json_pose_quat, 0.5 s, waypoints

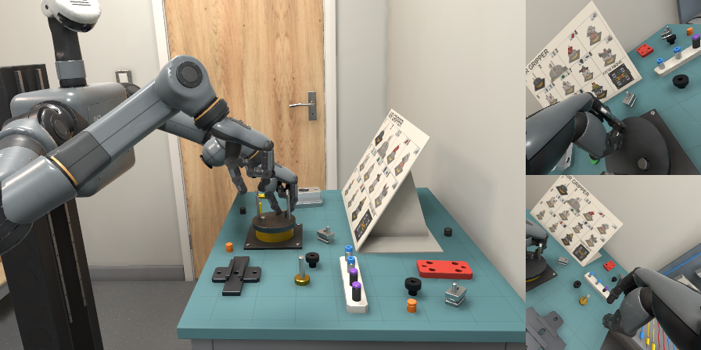R 515 -291 225, 0 0 -100, 99 17 0, 8, tips 17 29 124, 25 64 125, 6 44 75, -13 40 67. L 550 -11 70, 1 0 -100, -98 -18 -1, 1, tips 16 -34 123, 24 -58 125, 6 -45 64, -14 -43 57. Base. Camera 618 -1042 467, -11 95 -28, 99 9 -6
{"right": {"position": [0.515, -0.291, 0.225], "rotation": [0.002, 0.644, 0.765, -0.001], "gripper": 0.008, "thumb": [0.017, 0.029, 0.124], "index": [0.025, 0.064, 0.125], "middle": [0.006, 0.044, 0.075], "ring": [-0.013, 0.040, 0.067]}, "left": {"position": [0.550, -0.011, 0.070], "rotation": [0.003, -0.766, 0.642, -0.003], "gripper": 0.001, "thumb": [0.016, -0.034, 0.123], "index": [0.024, -0.058, 0.125], "middle": [0.006, -0.045, 0.064], "ring": [-0.014, -0.043, 0.057]}, "base": [0.000, 0.000, 0.000]}

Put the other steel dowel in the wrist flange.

{"right": {"position": [0.516, -0.292, 0.225], "rotation": [0.002, 0.645, 0.764, 0.005], "gripper": 0.009, "index": [0.026, 0.064, 0.125], "ring": [-0.013, 0.040, 0.066]}, "left": {"gripper": 0.007, "thumb": [0.016, -0.030, 0.123], "index": [0.025, -0.062, 0.125], "ring": [-0.013, -0.042, 0.056]}}
